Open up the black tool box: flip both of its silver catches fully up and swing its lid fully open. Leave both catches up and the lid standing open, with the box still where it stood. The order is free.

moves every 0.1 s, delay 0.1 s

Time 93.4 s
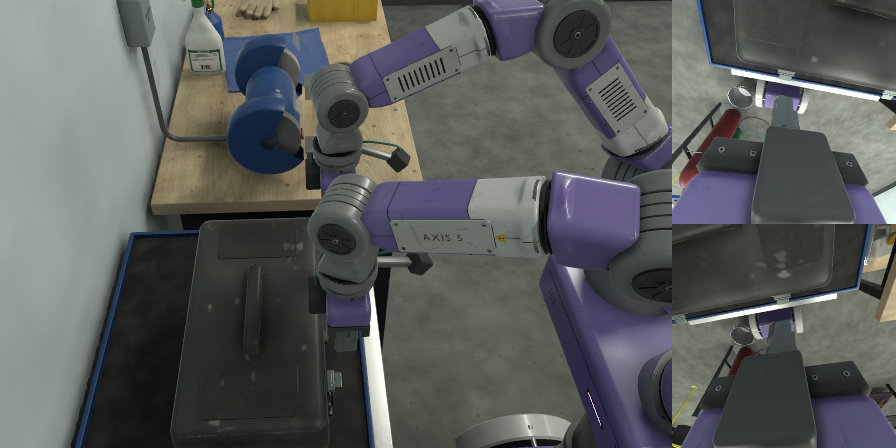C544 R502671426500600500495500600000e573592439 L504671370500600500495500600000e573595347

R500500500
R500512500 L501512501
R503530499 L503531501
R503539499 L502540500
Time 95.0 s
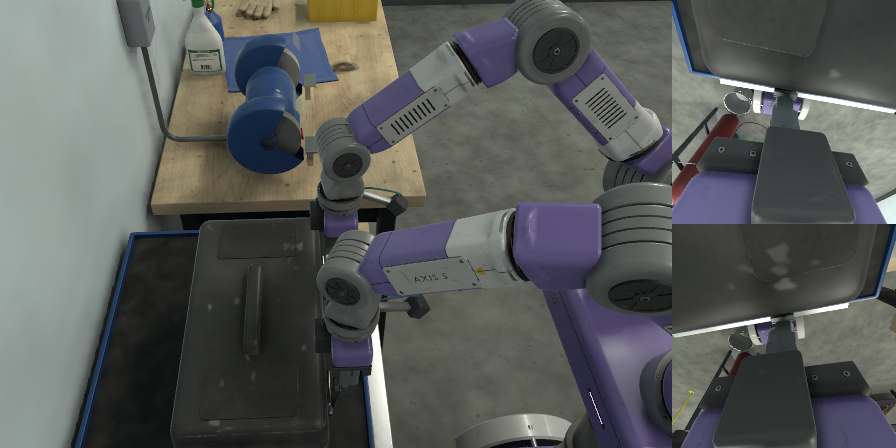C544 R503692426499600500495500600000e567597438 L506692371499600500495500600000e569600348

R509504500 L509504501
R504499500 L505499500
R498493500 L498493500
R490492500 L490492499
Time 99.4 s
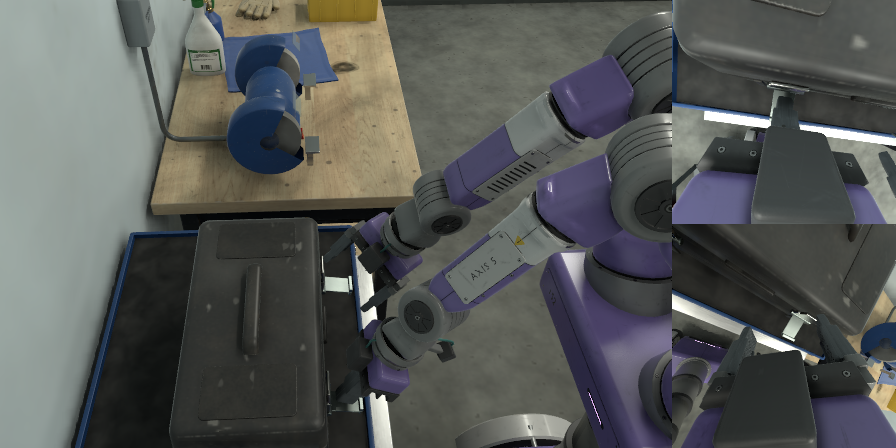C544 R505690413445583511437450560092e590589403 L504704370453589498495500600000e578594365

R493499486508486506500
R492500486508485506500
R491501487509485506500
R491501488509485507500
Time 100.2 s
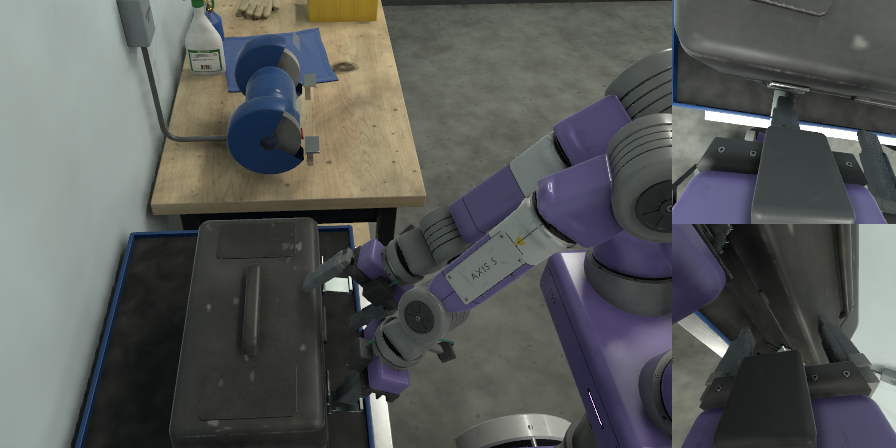C544 R498691403428570503431429516092e590593395 L504704370454589498495500600000e578594365

R489504495508486506500
R492503497505490504500
R497501499502496502500
hold
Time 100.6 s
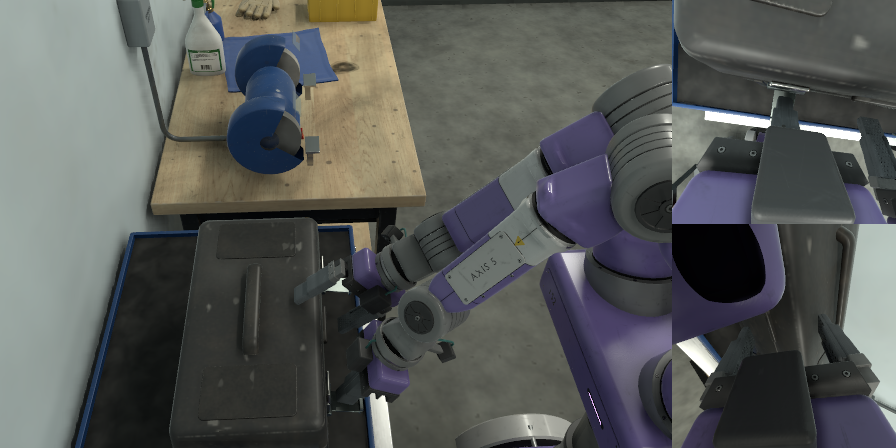C544 R494693401424565496436424497092e586597393 L504704370454589498495500600000e578594365

R501500500500500500500
R500500500
hold
hold
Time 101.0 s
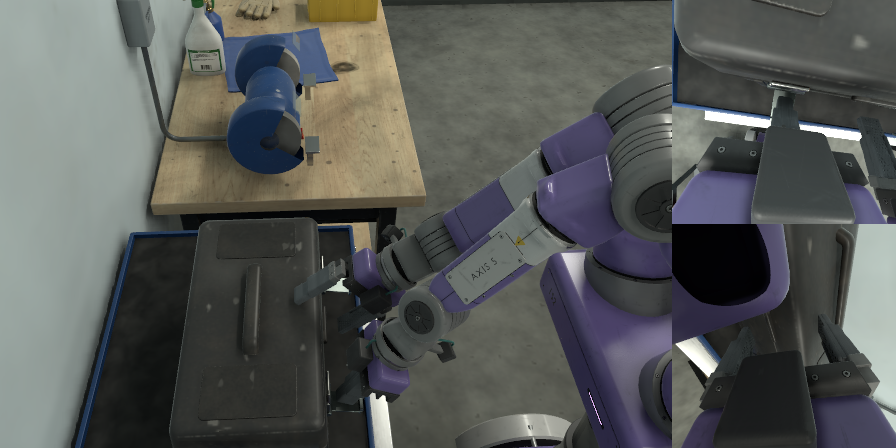C544 R494693401423564496436423497092e586597393 L504704370454589498495500600000e578594365

Le499500495
Le498500493
R496500500 L500503500
R488501500 L501508500
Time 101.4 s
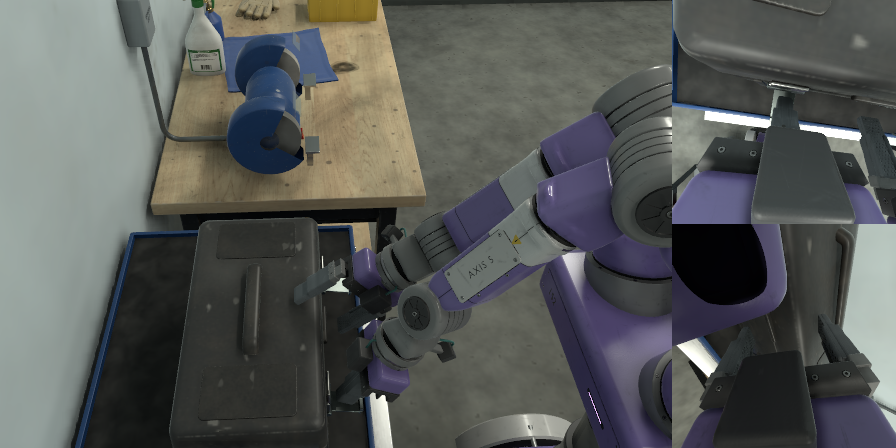C544 R494692401424564496436423497092e586597393 L504704370453588498495500600000e578594364

R484501500 L501510501
R487500500 L501507500
R491497499
R495492499
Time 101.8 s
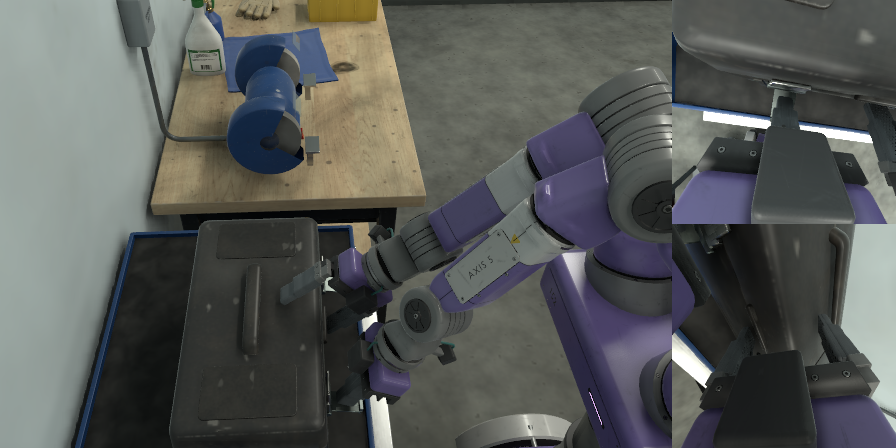C544 R489692401424564497436423497092e583599394 L504705370453588498495500600000e577594366

R498487500500500501500
R496482500500500503500
R494478500500500506495
R490473500499500508500
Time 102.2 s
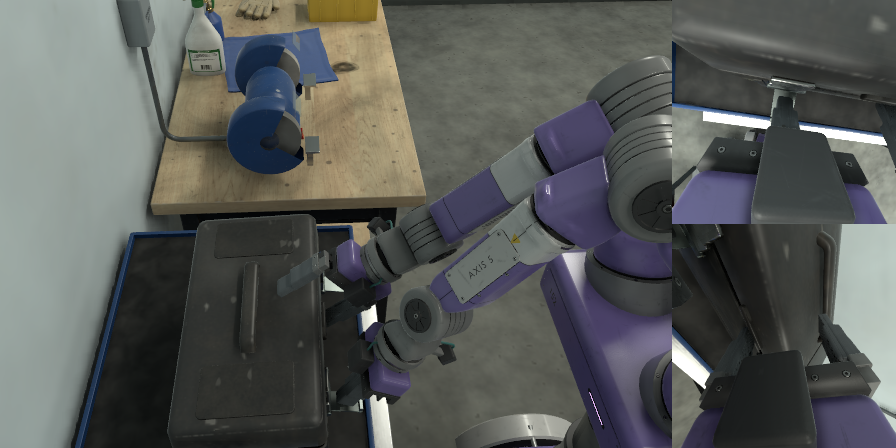C544 R488687401422563497437422497093e585596395 L504705371452588498495500600000e577594366

R487470499499500511485
R499501500500500500500 L499501500500500500500
hold
hold
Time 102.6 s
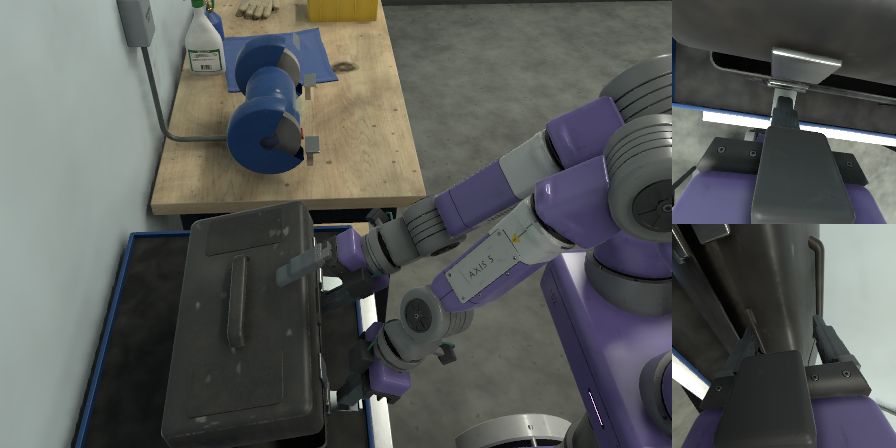C544 R487683400420559496441420497078e588595395 L504705370452588498495500600000e577594366

hold
hold
hold
hold
Re498497506
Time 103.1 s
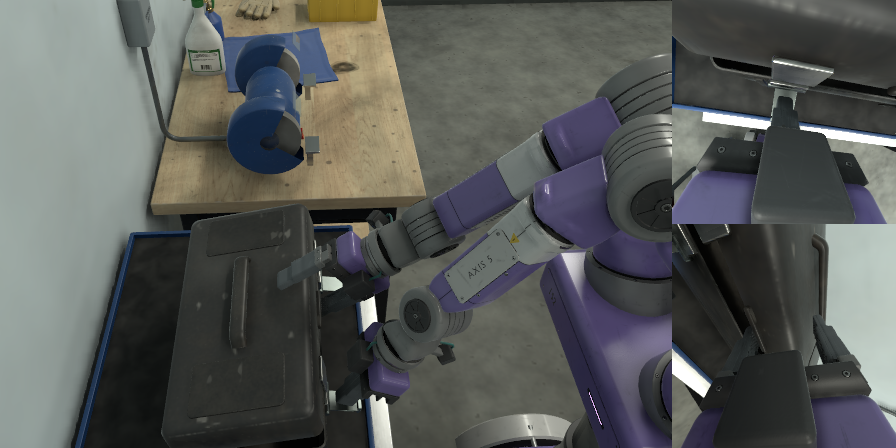C544 R487683401420559496441420497078e587595395 L504706371452588498495500600000e577594366

hold
R498495501500500502500e500497505 L500502500
R496488501500500506500 L500504500
R493480501499500510500
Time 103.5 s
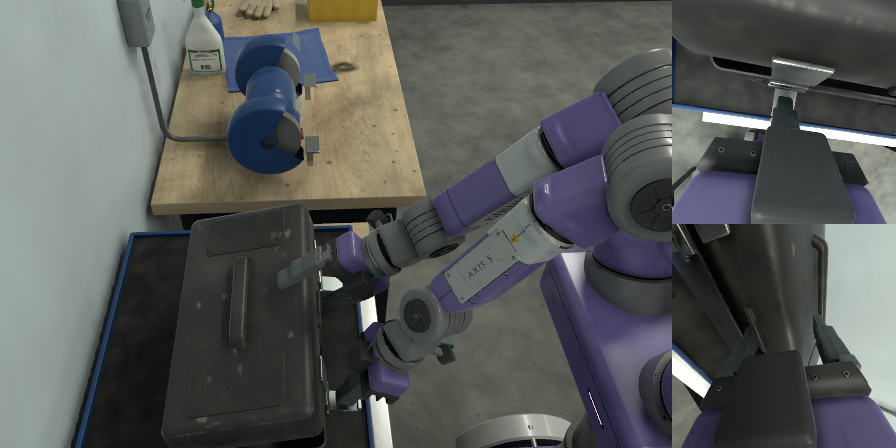C544 R487682401419559497441419497079e587594397 L504706371452588498495499600000e577594366

R490475500499500512485 L499505500
R486471500499500514500
R484469499499500516500e502503493
R487477499499500514500e498500501
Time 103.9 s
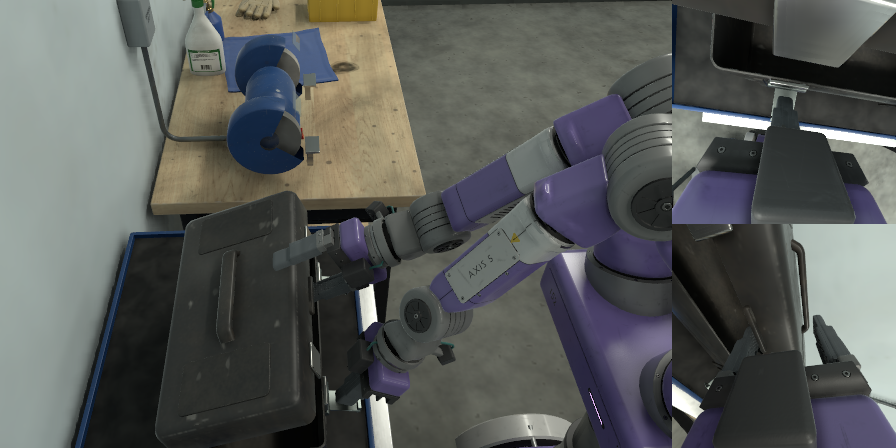C544 R484672401410544496456410498075e590594394 L504706371452588498495499600000e577595366

R493491500e495498508
R497499501500500502484e496495512
R495495500500500505500e495499506
R491488500500500512500e494507494
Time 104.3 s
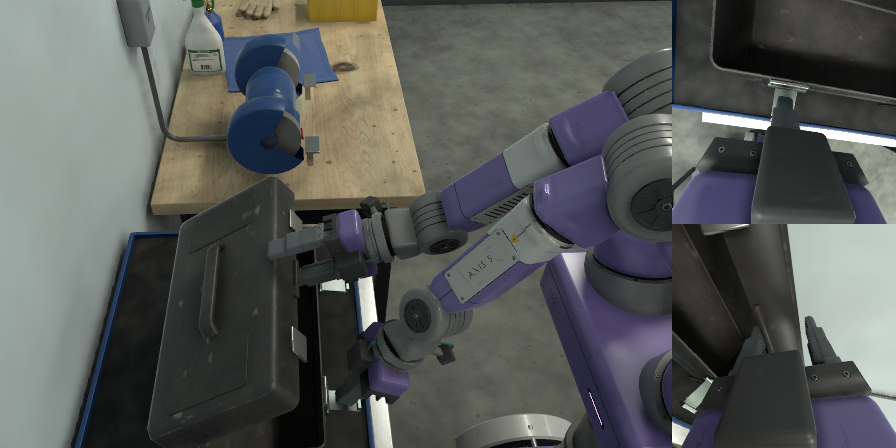C544 R480666401406533495467405498050e588594396 L504706371452588498495499600000e577595366

R491488499499500512500e493507495
Re494500506
R498499500500500501485e495495514
R495496500500500505500e492501508
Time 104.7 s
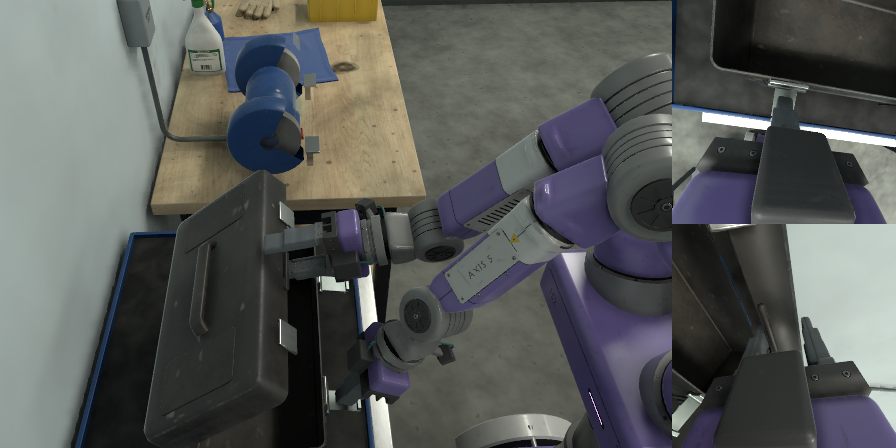C544 R478662401402520495480402499042e585594398 L504706371452588498495499600000e577595366

R488490499500500513483e487511496
R483488498499500516500e484518490
R480487498499500515487e482518494
R479488498499500511500e484513500
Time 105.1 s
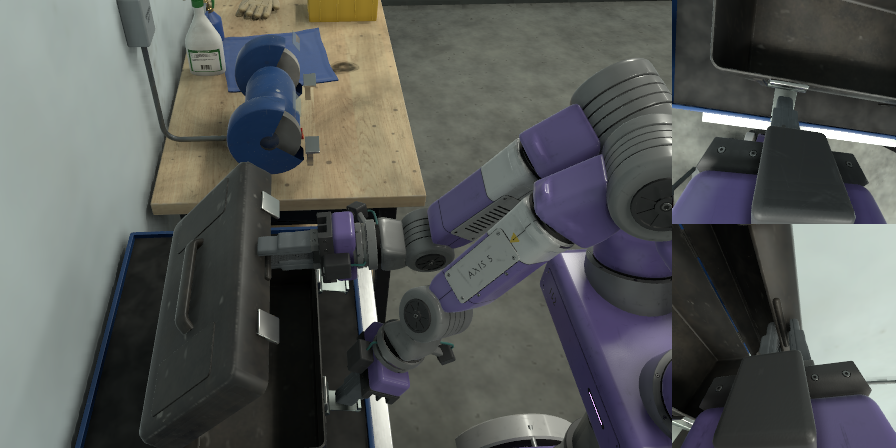C544 R472657400400501496499400500014e578601396 L504706371452588498495499600000e577595366

R477488499500500505500
R474489499
R471490499500500497500
R468492499501500493500
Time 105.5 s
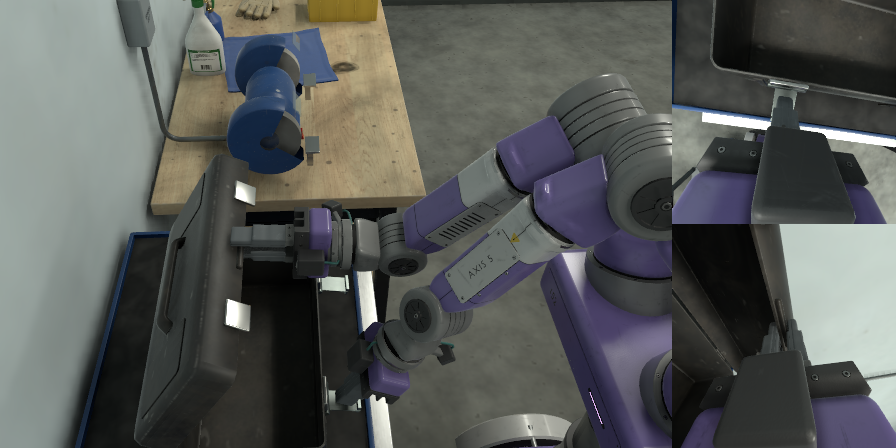C544 R462651400400494496506400500013e574603398 L504706371452588498495499600000e577595367

R465493499501500490500
R464496499501500488500
R464499499501500486500
R465502499501500486500
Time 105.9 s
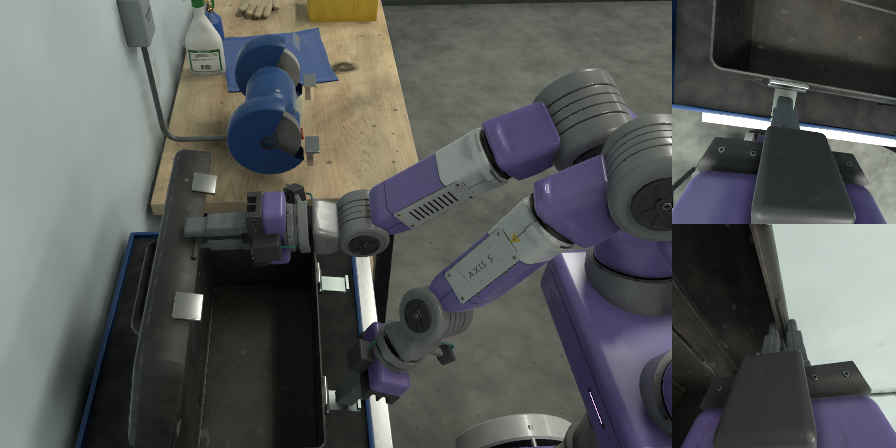C544 R449647399400506496494400500012e571604401 L504706371452588498495499600000e577595367

R466505499501500487500
R469507500500500488500
R472508500500500489500
R477508500500500491500
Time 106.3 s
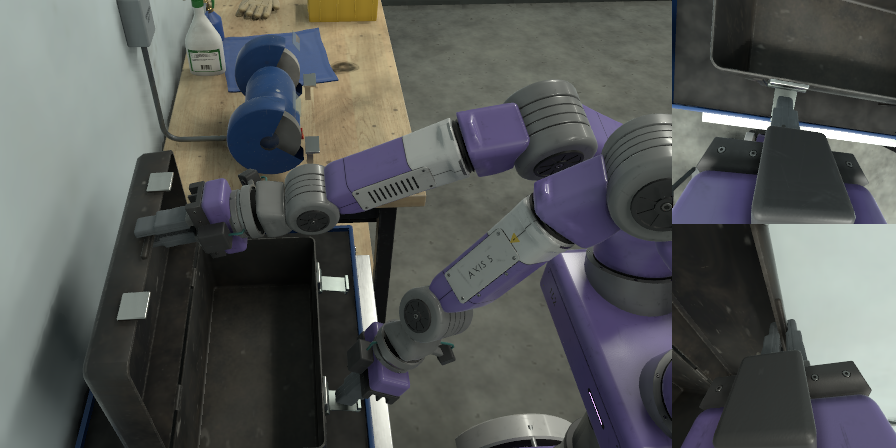C544 R433647398404526495474404498011e560614407 L504706371452588498495499600000e577594366

R482508501500500492500
R489507501500501494500
R495506502500501496504
hold
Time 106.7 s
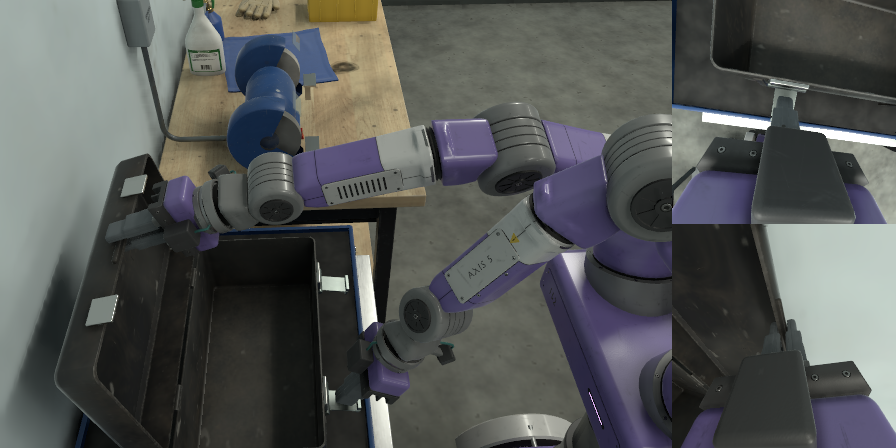C544 R426649397406535495465406498011e555621410 L504706371452588498495499600000e577594366

R501504502
hold
hold
hold
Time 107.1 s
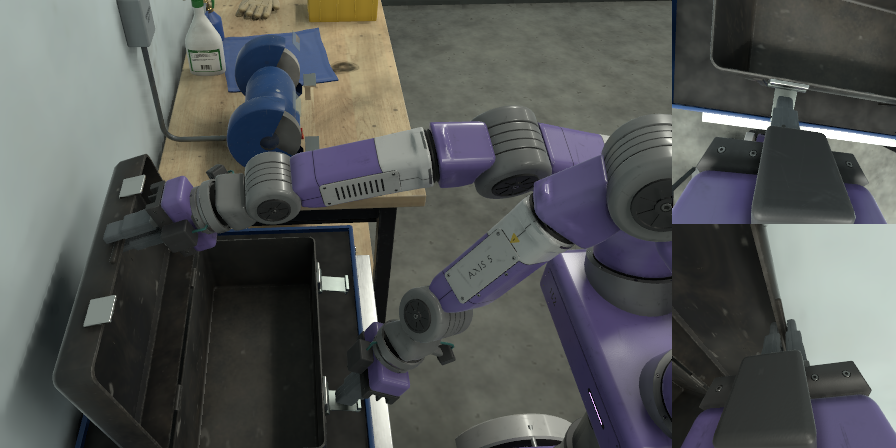C544 R426649397406535495465406498011e555621409 L504706371452588498495499600000e577595366

R500504502500500499529 L499502500
L498499500
L497492500
R502500499 L498484499
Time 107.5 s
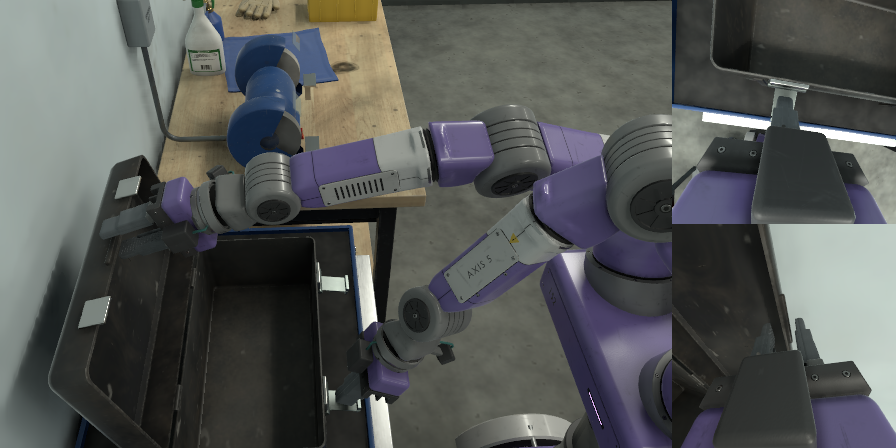C544 R426650398407535495465406498039e555621410 L504705371453588498495500600000e577594366

R504499499 L502476499
R507498500 L506469498500500500540
R514495501 L510465496500500500540
R523491501500500500530 L514464493500500500540
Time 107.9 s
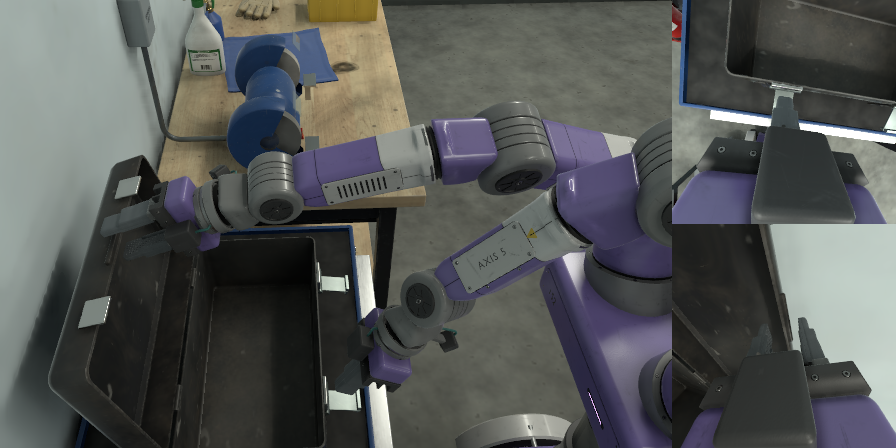C544 R428649398407536495464407498040e556619409 L504695370452588498495500600000e582589358

R533487502 L517466490500500500540
R540484502500501499540 L517470488500500500540
R545483502500501499540 L515476488500500500540
R545483503500500500540 L512481489500500499540
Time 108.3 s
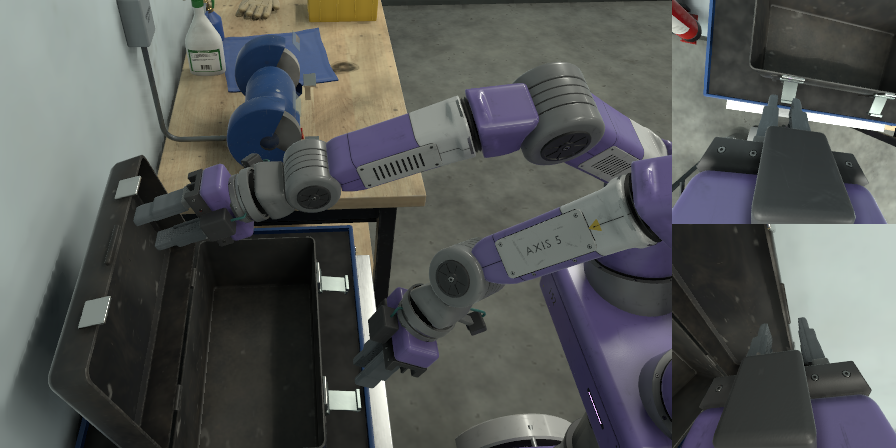C544 R441644399407536496464407498040e568603407 L511681366452588498495499600026e594582347

R538486503500500500540 L509487492500500499540
R528490503 L506492495500500500539
R514495502 L503497497
R504499501
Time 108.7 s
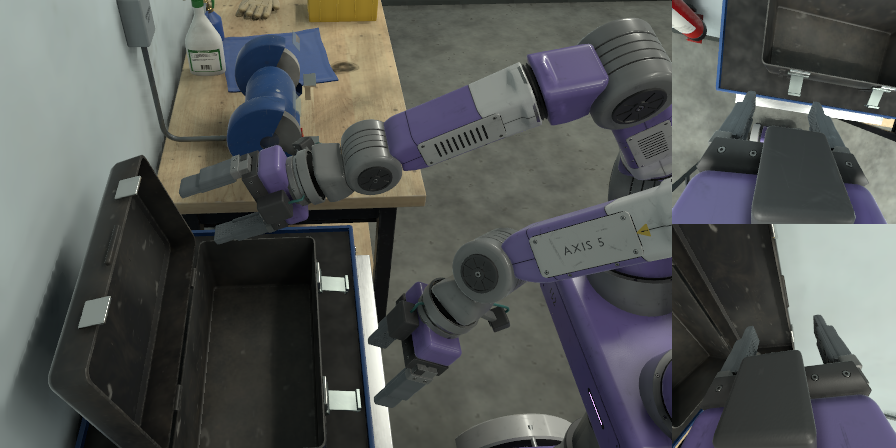C544 R458638399407536495464407498080e583591407 L516674363452588499496499600084e600579341

hold
R499500500
hold
hold
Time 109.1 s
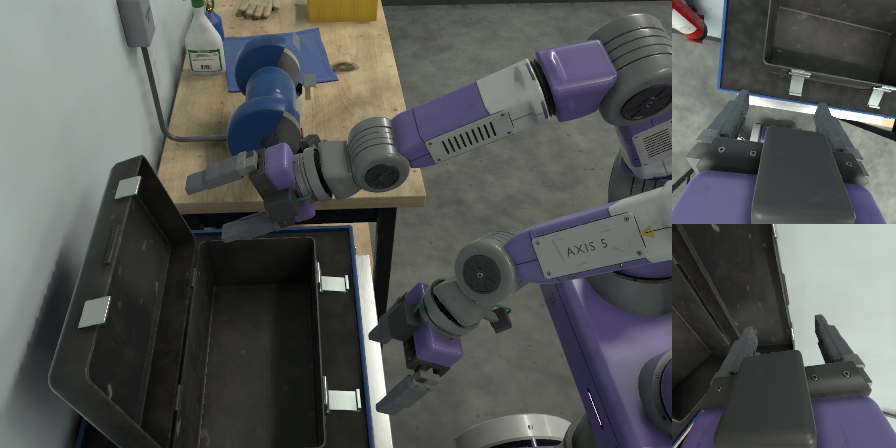C544 R459637400407536496464407498091e584590407 L516674362452588498495499600094e601579341

hold
hold
hold
hold
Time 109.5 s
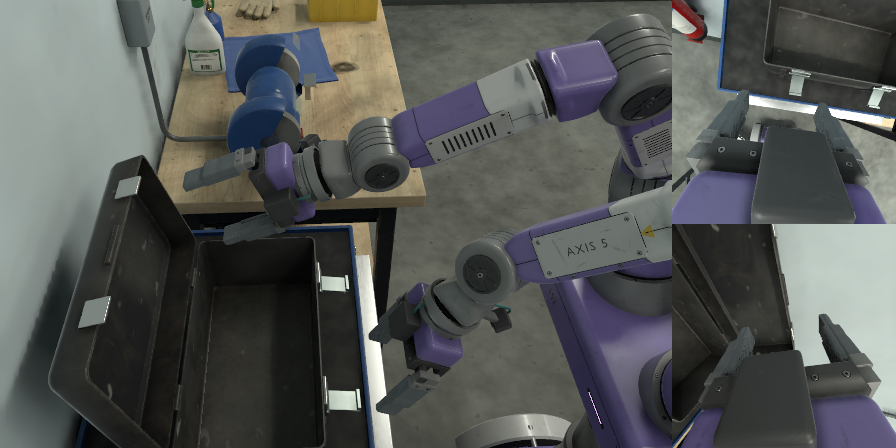C544 R459637400407536496464407498094e584590407 L516674362452588498495499600094e601579341

hold
hold
hold
hold
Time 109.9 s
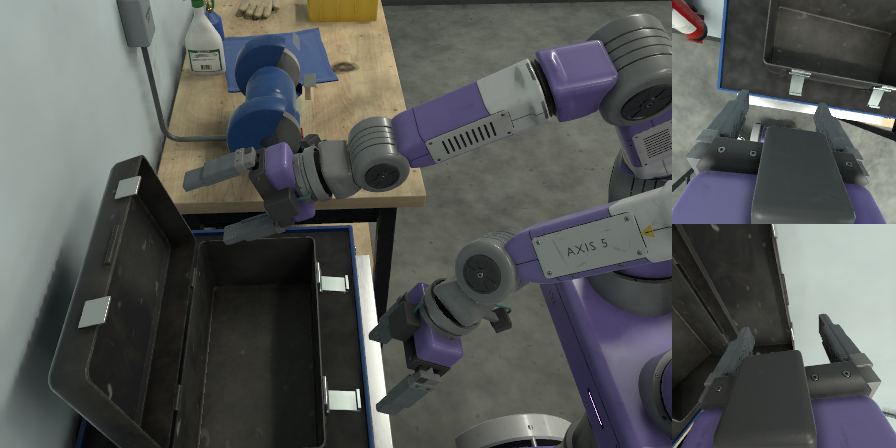C544 R459637400407536496464407498094e584590407 L516674362452588498495499600094e601579341

done
